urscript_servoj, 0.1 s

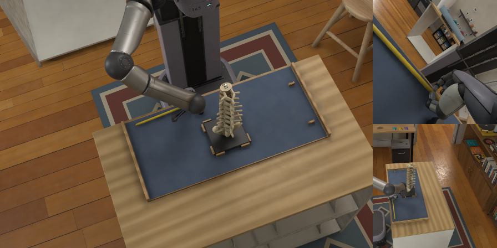R joints 90 42 51 104 -65 -71 -133, 315 -138 802, 0 5 -100, -100 0 0, 0, tips 15 30 89, 16 43 91, 6 37 55, -8 34 50. Torso joints 806. Base. Camera 1182 -318 2475, -43 8 -90, 33 94 -7
servoj([1.5627, 0.7333, 0.8913, 1.8111, -1.1290, -1.2435, -2.3243])
rq_move(255)
set_thumb([0.015, 0.030, 0.089])
set_index([0.016, 0.043, 0.091])
set_middle([0.006, 0.037, 0.055])
set_ring([-0.008, 0.034, 0.050])
set_torso([0.806])
set_base([0.000, 0.000, 0.0000])

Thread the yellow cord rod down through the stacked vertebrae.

servoj([1.5926, 0.8325, 0.9316, 1.7947, -1.0445, -1.2557, -2.4112])
set_thumb([0.018, 0.049, 0.077])
set_index([0.021, 0.024, 0.074])
set_middle([0.006, 0.037, 0.054])
set_ring([-0.008, 0.035, 0.048])
